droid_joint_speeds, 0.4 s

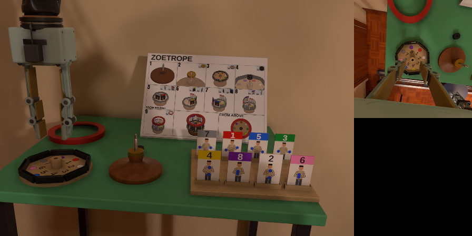R joints -52 60 70 0 51 53, 623 764 114, -1 -2 -100, 0 -100 2, 52. Torso joints 163. Camera -74 413 377, 95 6 -30, 7 -100 3

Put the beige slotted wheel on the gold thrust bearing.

[0.00, 0.09, 0.00, 0.00, -0.09, 0.00, 0.71, 0.000]
